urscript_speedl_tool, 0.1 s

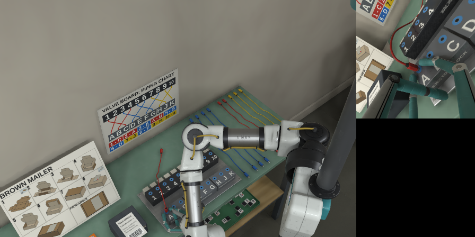R -72 1503 845, -58 51 64, 37 86 -35, 47, tips 0 54 154, 18 3 200, -17 3 198. Base. Camera 1565, -1 74 67, 100 2 0

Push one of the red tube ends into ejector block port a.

speedl(in_tool([0.006, -0.032, -0.009, -0.62, 0.04, 0.06]), a=5)
rq_move(177)
set_thumb([0.000, 0.000, 0.000])
set_index([0.001, 0.015, 0.013])
set_middle([-0.011, 0.011, 0.009])
set_base([0.000, 0.000, 0.00])
